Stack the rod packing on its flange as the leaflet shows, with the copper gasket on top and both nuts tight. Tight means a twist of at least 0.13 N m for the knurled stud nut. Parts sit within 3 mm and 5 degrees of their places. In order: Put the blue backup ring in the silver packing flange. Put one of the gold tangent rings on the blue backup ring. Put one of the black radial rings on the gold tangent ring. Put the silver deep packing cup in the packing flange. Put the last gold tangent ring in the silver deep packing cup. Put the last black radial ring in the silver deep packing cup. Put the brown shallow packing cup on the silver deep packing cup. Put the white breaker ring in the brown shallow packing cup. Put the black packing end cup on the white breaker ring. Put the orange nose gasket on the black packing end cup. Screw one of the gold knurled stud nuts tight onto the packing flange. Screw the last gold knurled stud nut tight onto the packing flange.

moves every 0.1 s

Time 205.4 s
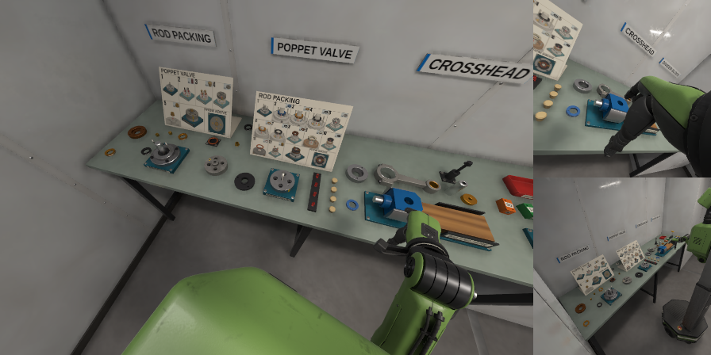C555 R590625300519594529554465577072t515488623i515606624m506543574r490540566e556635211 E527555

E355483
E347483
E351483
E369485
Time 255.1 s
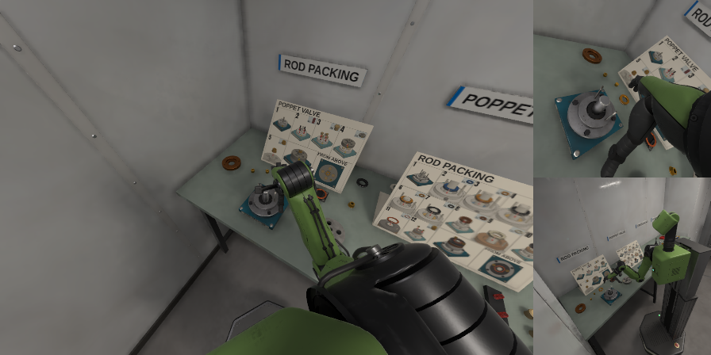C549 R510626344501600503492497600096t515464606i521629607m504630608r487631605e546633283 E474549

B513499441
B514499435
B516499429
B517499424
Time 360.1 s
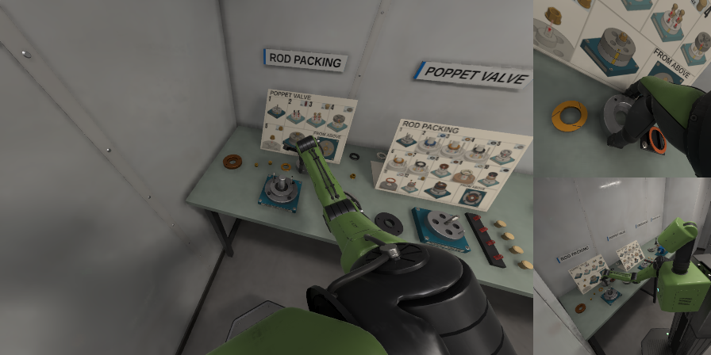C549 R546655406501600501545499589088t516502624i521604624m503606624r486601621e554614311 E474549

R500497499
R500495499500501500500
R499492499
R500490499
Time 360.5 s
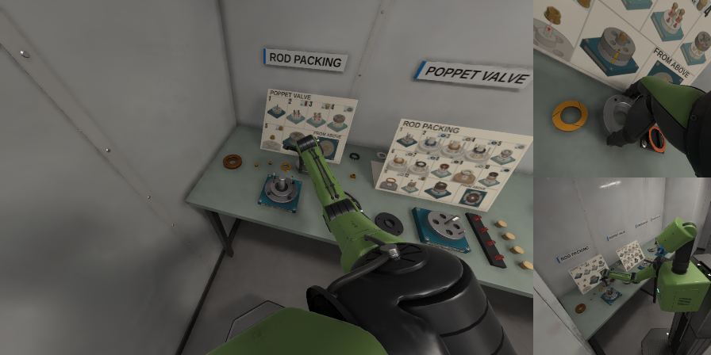C549 R546654405501600500546500589088t517502624i521604624m503605625r486600621e554614311 E474549

R500489500
R500490500
hold
hold
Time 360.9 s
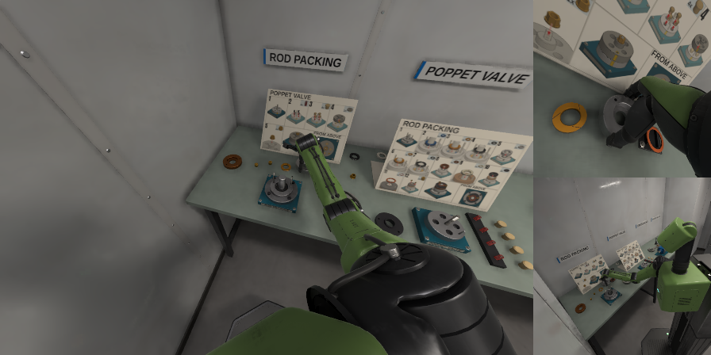C549 R546653406501600500546499589088t517501624i521604624m503605625r486600622e554614311 E474549

R500492500
hold
hold
R500495498
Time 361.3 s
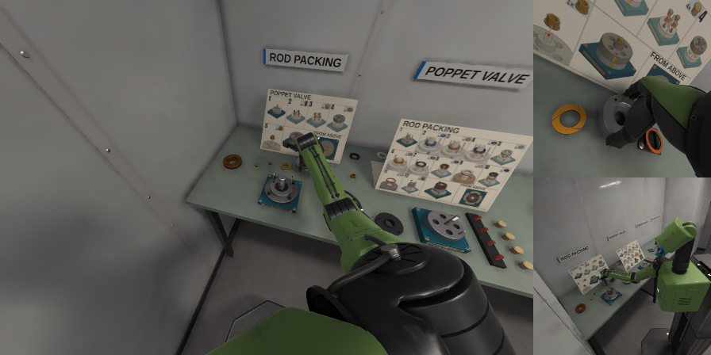C549 R546652406501600500546499589088t518502624i521604624m503605625r486600622e554613311 E474549

hold
hold
R500492499e500495501
R500485499e500488501
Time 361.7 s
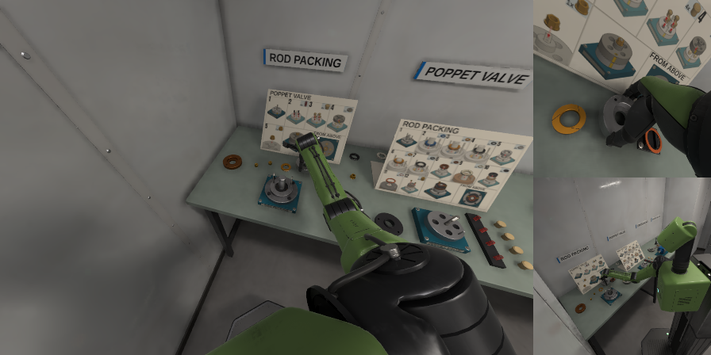C549 R546652406501600500546499589087t517502625i521604624m503605625r486600622e554614311 E474549

R500476499e500480501
R500470498e501476501
R500465498e501474501
R500465498e501474502
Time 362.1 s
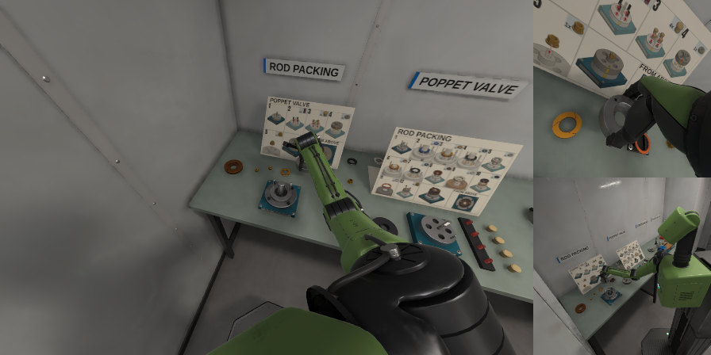C549 R546651406501600500547499589088t517501624i521603624m503605625r486600622e554613311 E474549

R500470499500500500500e501475501
R500473499e500476501
R500473499e500477501
R500472498e501477501
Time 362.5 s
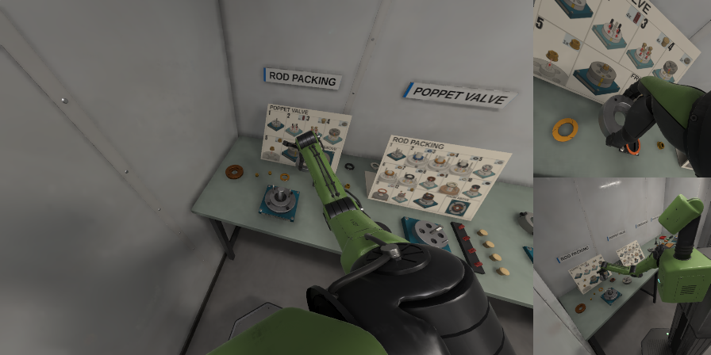C549 R545650406501600500547499588087t518502624i521603624m503605625r486600622e554614311 E474549

R500473498e501477500
R501475498e501477500
R500479499e500478499
R500487498e500487499
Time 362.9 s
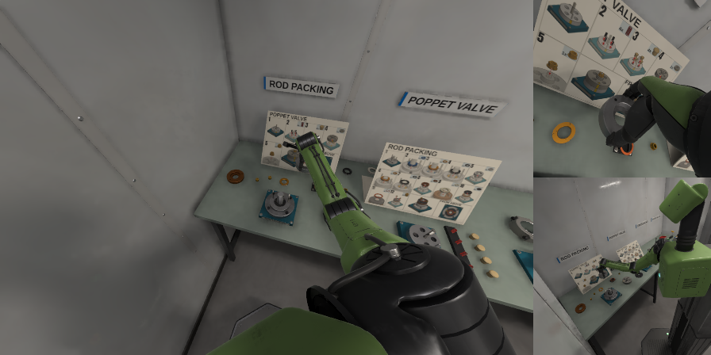C549 R546651406501600500547499588087t517502625i521604624m503605625r486600622e554613311 E474549

hold
hold
hold
hold
R498494498
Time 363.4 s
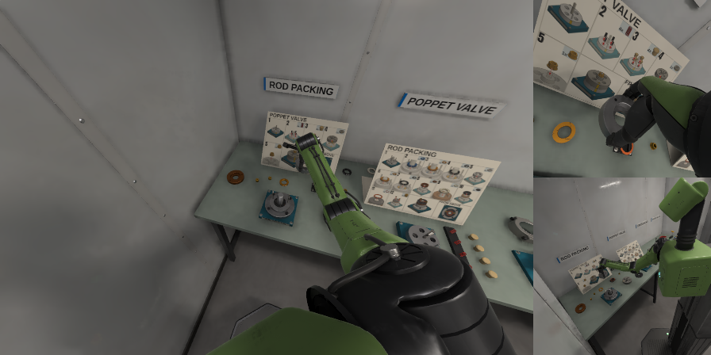C549 R546652406501600500547499588087t517502625i521603624m503605625r486600622e554613311 E474549

R496495496500499499500
R493496493500497499500
R490497491500496499500
R485496488500495499500
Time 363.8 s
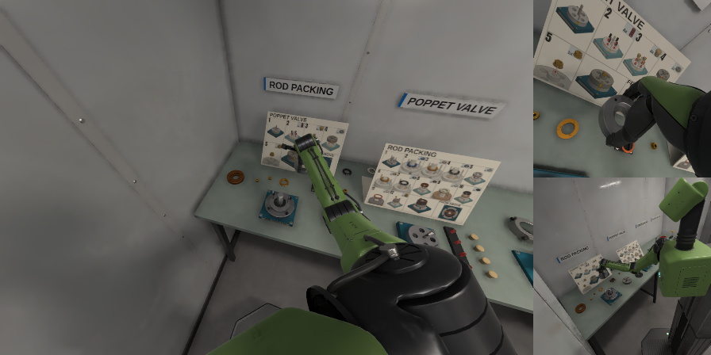C549 R543652404502600500544499590087t518502624i521603624m503605625r486600622e554615310 E474549

R482495486500494499500
R479496482500493499500
R478497479500492499500
R477497478500491499500
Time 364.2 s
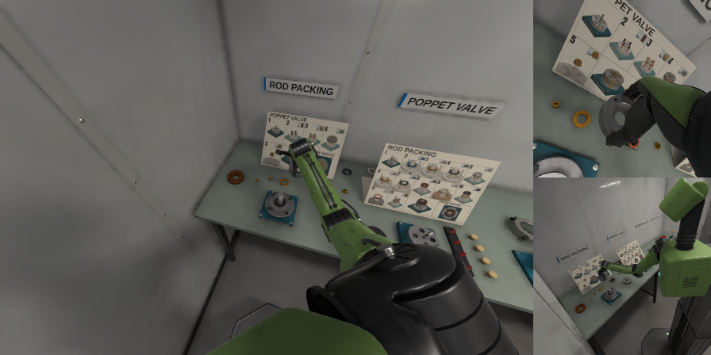C549 R536652399502600500536499593087t518502625i521604624m503605625r486600622e553619305 E474549

R478497478500491499500
R479496477500492499500
R479496476500492500500
R480496476500492500500
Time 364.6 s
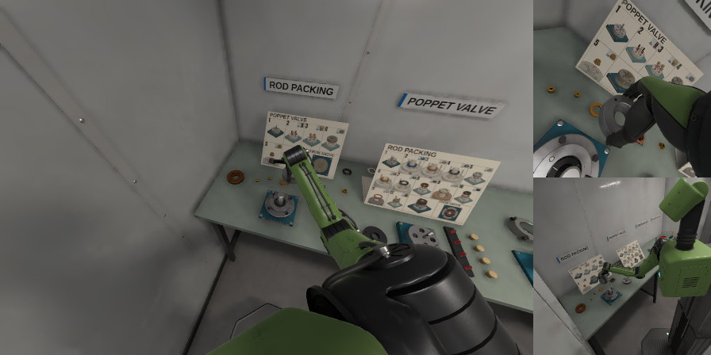C549 R527652388504600500523499597087t518502625i521603624m503605625r486600622e552624299 E474549

R481497475500492500500
R482497474500492500500
R482496473500493500500
R483496474500493500500
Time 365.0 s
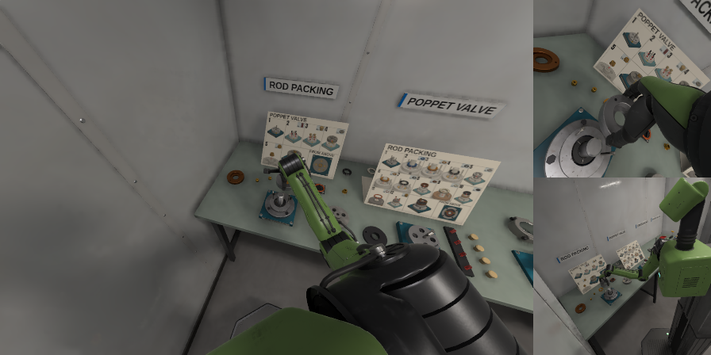C549 R520652378503600501512499599087t518502624i521603624m503605625r486600622e551628292 E474549

R484497475500493500500
R486498477500494500500
R489498480500495501500
R492498484500496500500
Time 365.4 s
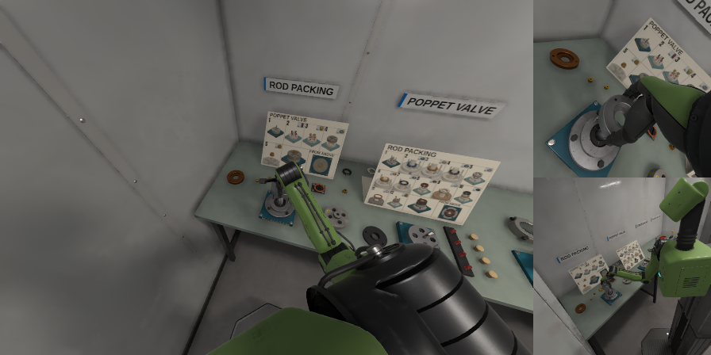C549 R515653370503600501504499600087t518502625i521603624m503605625r486600622e551631285 E474549

R494498488500497500500
R496498492500498500500
R498498495
R499497497
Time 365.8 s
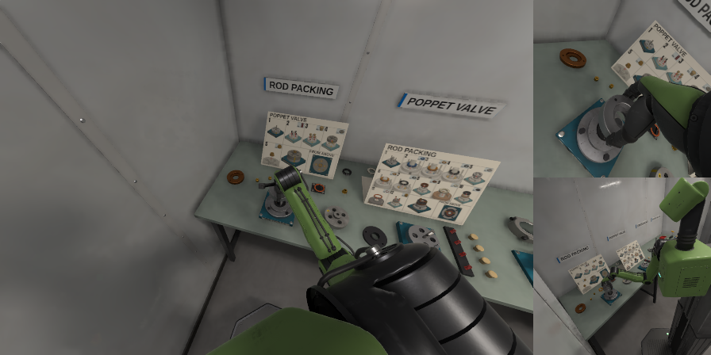C549 R513654366502600501500499600087t518502625i521603625m503605625r486600622e550633282 E474549

hold
hold
hold
hold
hold
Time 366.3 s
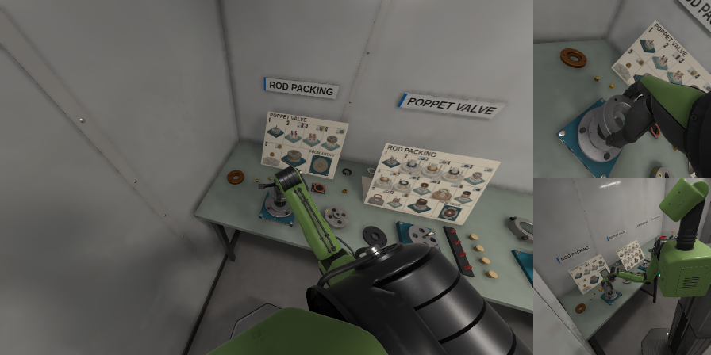C549 R513654366502600501500499600087t518502624i521603625m503605625r486600622e550633282 E474549

R500495499
hold
hold
hold
hold
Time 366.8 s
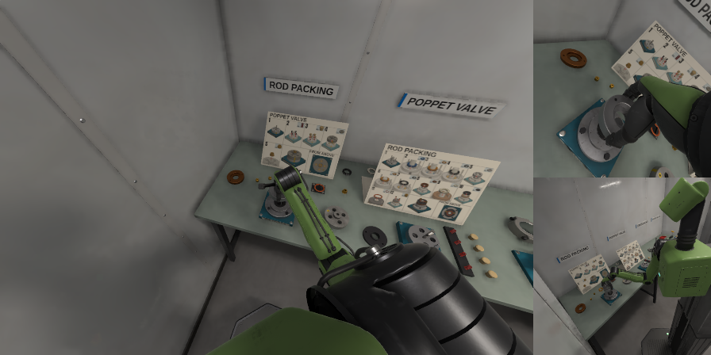C549 R513653366502600501500499600087t518502624i521603625m503605625r486600622e550633282 E474549

R501496498499500499500
R503497497498501498500
R502497497
hold
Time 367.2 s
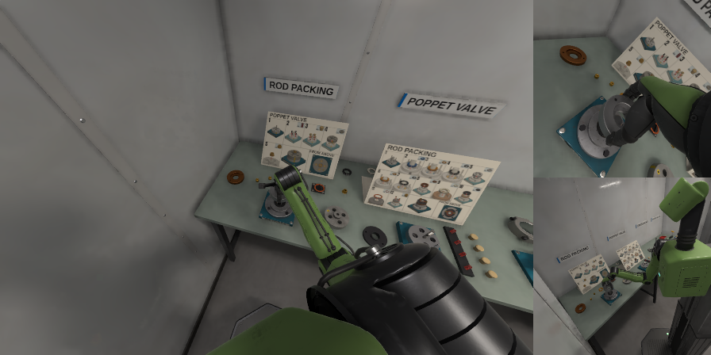C549 R513654365503600498501502600087t518502625i521603625m503605625r486600622e550633283 E474549

hold
hold
R500497499
R501498498500499499500
hold
